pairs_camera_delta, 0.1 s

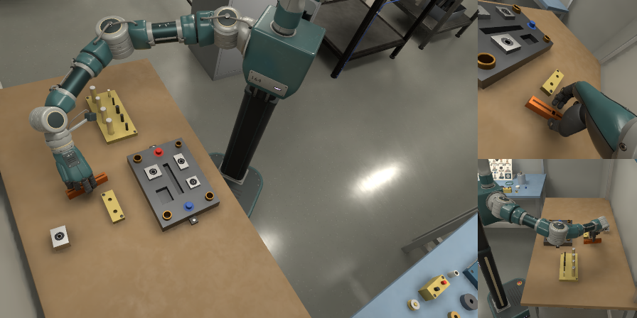R -466 70 985, -21 54 81, 63 71 -31, 27, tips 16 26 125, 24 68 125, 6 68 125, -10 41 66, -21 39 60. Base. Camera 980, 21 -54 -81

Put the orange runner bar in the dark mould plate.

position x=-3 y=+4 z=+7 grip=-10 thumb thumb_x=-1 thumb_y=+6 thumb_z=+0 index index_x=+0 index_y=-5 index_z=+0 middle middle_x=+0 middle_y=-5 middle_z=+0 little little_x=-1 little_y=+0 little_z=+0 | base forward=+0 left=+0 turn_left=+0.0
